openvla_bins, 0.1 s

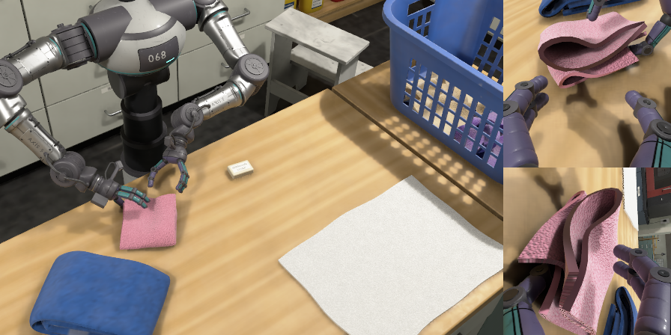R -239 84 1369, 86 47 19, 39 -38 -84, 43, tips 0 -29 96, 8 25 97, -8 26 97. L -193 39 1421, -24 91 -35, -93 -12 34, 61, tips 0 37 97, 8 -35 97, -8 -36 97. Camera 1076, 5 -70 -71

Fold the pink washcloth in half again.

128 127 128 128 129 127 126 128 128 128 128 128 128 128 128 128 127 124 126 124 141 125 141 128 127 128 128 131 128 128 131 128
